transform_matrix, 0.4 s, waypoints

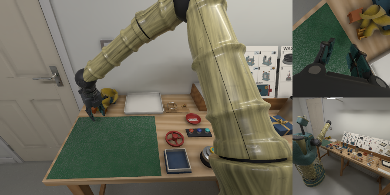R 744 -38 66, 14 -1 -99, 26 -97 5, 46. Base. Head -26 35. Camera 130 -39 568, 73 -35 -58, -44 -90 0
matrix: 0.957 0.256 0.138 0.744 0.260 -0.965 -0.012 -0.038 0.130 0.048 -0.990 0.066; gripper: 0.046
base: 0.000 0.000 0.000
head: -0.451 0.618

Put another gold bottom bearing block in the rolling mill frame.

matrix: 0.857 0.511 0.070 0.749 0.512 -0.859 0.005 -0.043 0.062 0.032 -0.998 0.062
base: 0.000 0.000 -0.001
head: -0.449 0.618
